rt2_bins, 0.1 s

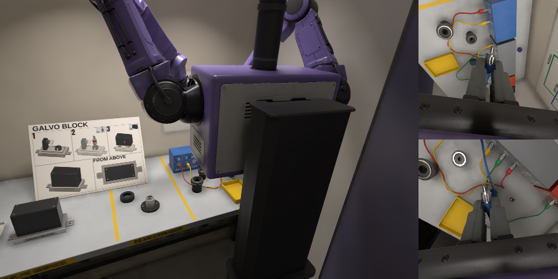R 410 -79 225, 18 6 -98, 80 -59 11, 12. L 419 112 330, 25 -22 -94, 91 -27 30, 12. Base. Camera -481 337 627, 85 -33 -41, -34 -94 5

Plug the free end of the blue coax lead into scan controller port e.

0 128 128 128 128 128 128 254 128 128 128 128 128 128 255 127 128 115
